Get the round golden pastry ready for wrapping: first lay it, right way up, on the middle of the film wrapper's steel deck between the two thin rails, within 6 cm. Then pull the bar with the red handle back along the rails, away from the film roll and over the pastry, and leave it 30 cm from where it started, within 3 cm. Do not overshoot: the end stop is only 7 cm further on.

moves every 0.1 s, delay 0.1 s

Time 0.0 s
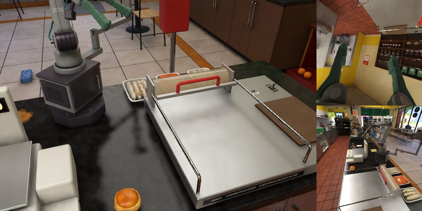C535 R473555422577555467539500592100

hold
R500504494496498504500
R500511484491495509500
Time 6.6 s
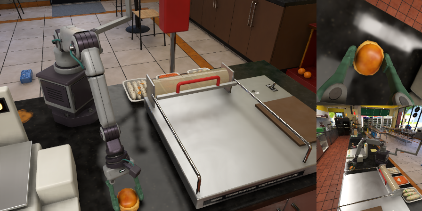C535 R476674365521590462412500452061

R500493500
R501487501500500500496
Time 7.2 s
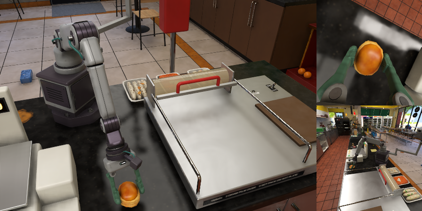C535 R478666367521590462412500452059

hold
R501499500
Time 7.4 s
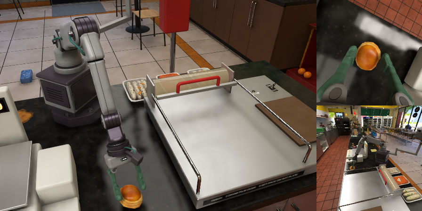C535 R478664367522590462412501452059

R500500500500500500500
hold
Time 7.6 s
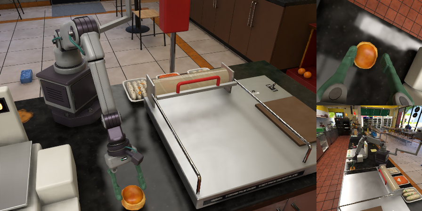C535 R478664367521590462412501452059

hold
hold
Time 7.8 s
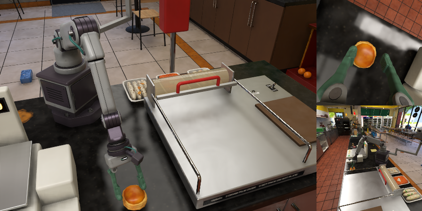C535 R478664367521590462412501452059

hold
R500500500500500500540
R500500500500500500540
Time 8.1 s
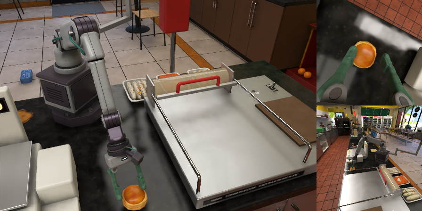C535 R478664367521590462412501452060

R500500500500500500540
hold
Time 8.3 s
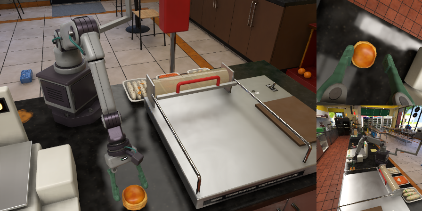C535 R478664367521590462412501452092

hold
hold
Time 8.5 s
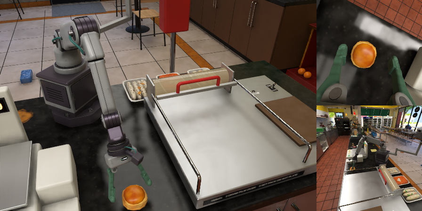C535 R478664367521590462412501452100

hold
R502502501
R506506502
R509508503
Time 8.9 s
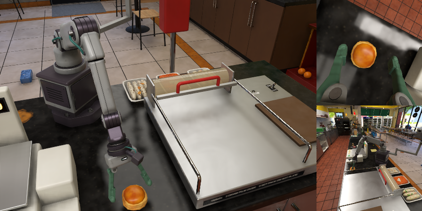C535 R479665367522590462412501452100

R507512502
R504518501500500501500
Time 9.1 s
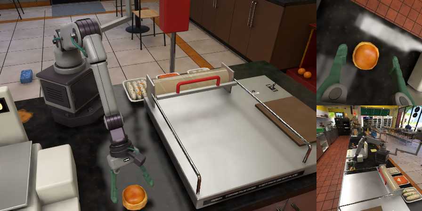C535 R481667368522590462412501452100

R502519499
R501515499500500501460
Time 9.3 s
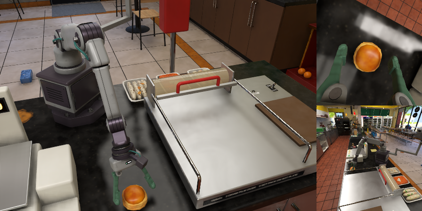C535 R481671368521590462412501452100

R501509499500500500460
R500505500500500500461
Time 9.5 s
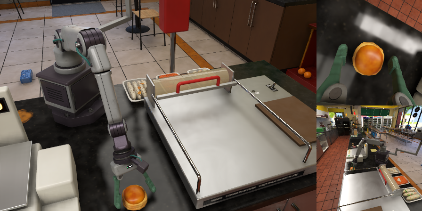C535 R482674368521590462412500452091

hold
R500501500
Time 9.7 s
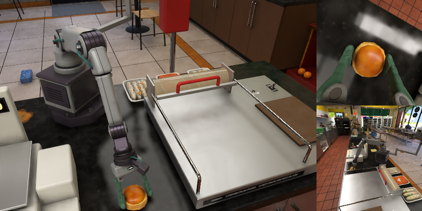C535 R482675368521590462412500452067

hold
hold
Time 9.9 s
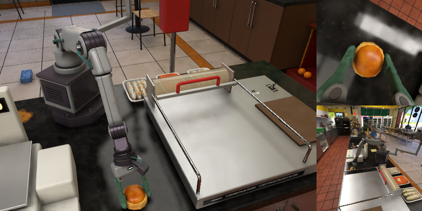C535 R482675368521590462412500452062

R501499501
R503491504500499500500
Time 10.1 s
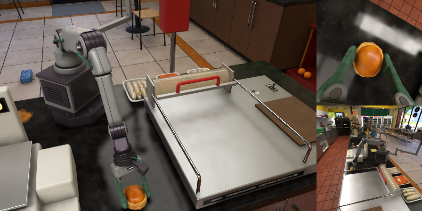C535 R482675368521590462412500452060

R507480508500497500500
R511468514500494500500
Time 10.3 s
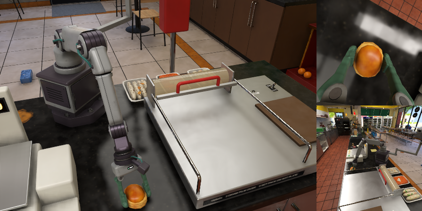C535 R482672369522590462413500451060

R514459518500492500500
R515454521500491500500
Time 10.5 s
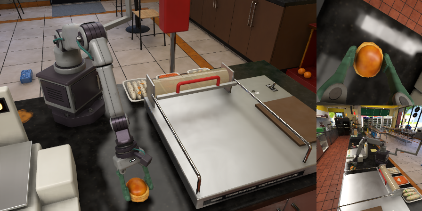C535 R485665372523590463415500447060

R517453522500491500500
R519454524500491500500
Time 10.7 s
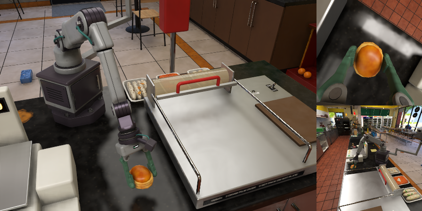C535 R489655377526590465419500441060

R521455525500491500500
R525458527500491500500
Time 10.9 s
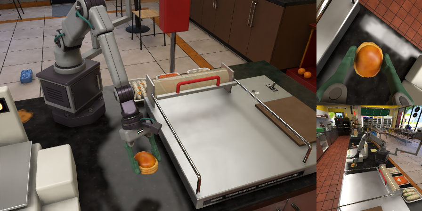C535 R493645382528590466423500436060

R529462530500490499500
R534470533500489499500
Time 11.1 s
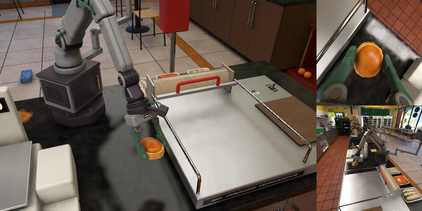C535 R498636388531590468428500431059

R539479533500489500500
R543488533501489500500
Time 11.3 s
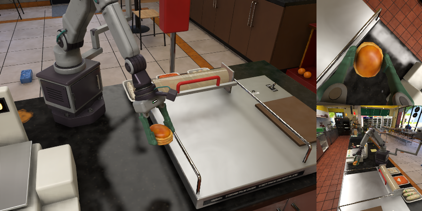C535 R506630395533589470434500425059

R545497534501490499500
R545506534501490499500
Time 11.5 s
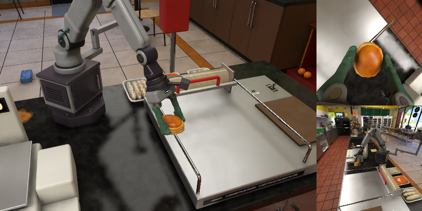C535 R515628402535590474440500420059

R544512533500490500500
R543518532500491500500
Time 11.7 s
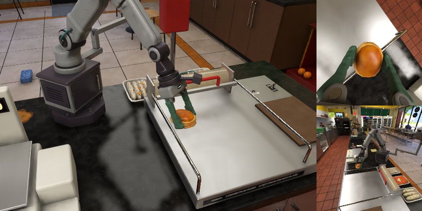C535 R525630409537590476446500416060

R542523532501492499500
R540528530501493499500
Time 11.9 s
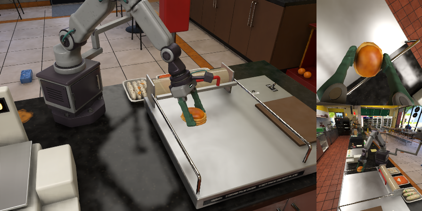C535 R534634416539590479451500413060

R538532528500493499500
R533534523499493499500
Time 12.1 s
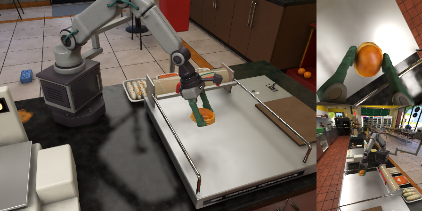C535 R543640423540590481456501410059

R527534519499494499500
R520530514500496499500
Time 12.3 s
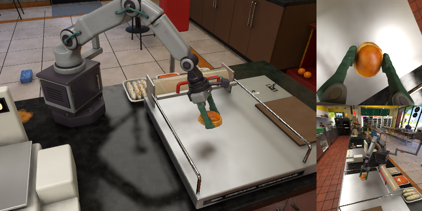C535 R550648427541590482461500408059

R515526509500497499500
R510521505
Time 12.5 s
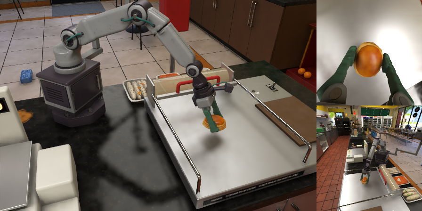C535 R553654430542589484463500407059

R505514503500499499500
R502507502
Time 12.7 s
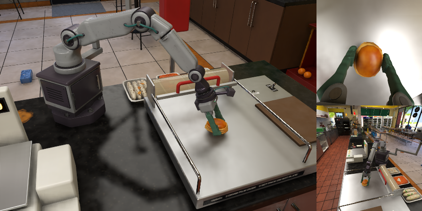C535 R555658431542589484464500407059

hold
hold
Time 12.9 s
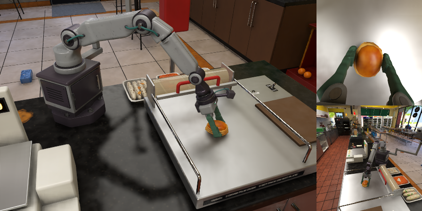C535 R556659432543589484464500407059

hold
R500498499499500500533
R500497499
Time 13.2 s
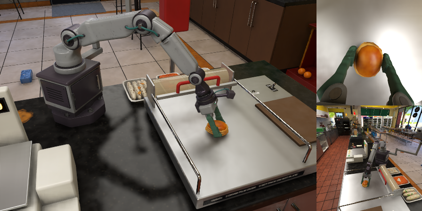C535 R556659432543589484464500407059

R500493500
R500487501500499500500
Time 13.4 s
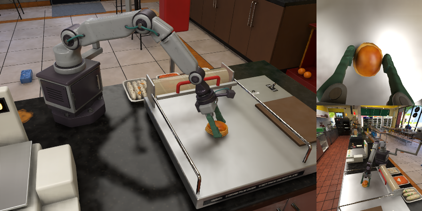C535 R556658432543589483464500407086

R500476504500497500500
R500466508499495501487
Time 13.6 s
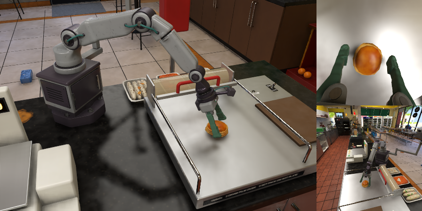C535 R556655432543589484465500406093

R498458515497492502500
R495454522496489502467
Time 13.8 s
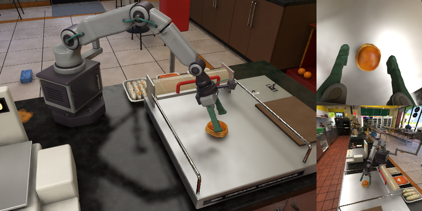C535 R556646434543589484469498405088

R491454528496486502500
R487457532496484502493
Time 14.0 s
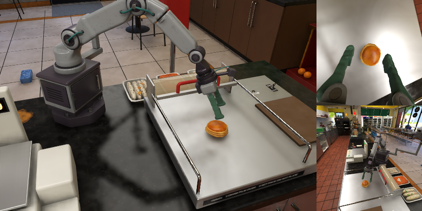C535 R554636439543589485478495403059

R483462536495483503500
R480467538494482503500
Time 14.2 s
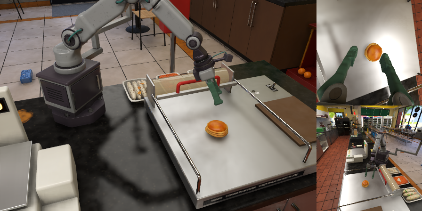C535 R551627446544589488490491401055

R476475539495481502500
R473482540495481502500
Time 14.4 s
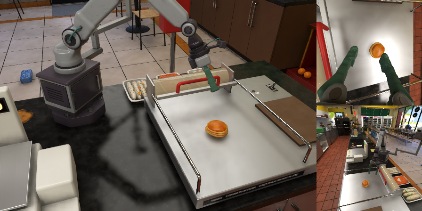C535 R547620455544589489504486401055

R471492540496483502500
R471502539497485502500
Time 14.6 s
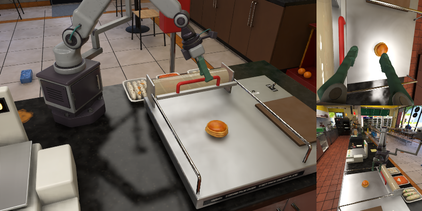C535 R541617463544589492517482403055

R474511533499490501500
R481516523500494501500
